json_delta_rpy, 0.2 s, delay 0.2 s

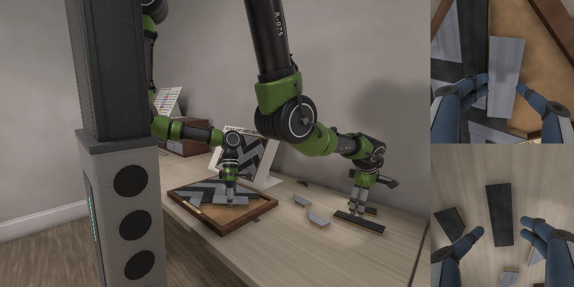R 568 -314 861, -2 0 -100, -100 -7 2, 59, tips 0 -39 146, 12 38 147, -12 37 147. L 299 53 840, 17 18 -97, -68 -69 -25, 43, tips 0 31 145, 12 -29 146, -12 -29 146. Base. Camera -217 -501 1235, 61 76 -21, 78 -62 -1

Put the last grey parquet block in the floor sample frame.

{"left": {"grip": 0.37, "thumb": {"thumb_x": 0.0, "thumb_y": 4.3, "thumb_z": -0.1}, "index": {"index_x": 0.0, "index_y": -4.2, "index_z": 0.1}, "middle": {"middle_x": 0.0, "middle_y": -4.3, "middle_z": 0.1}}}
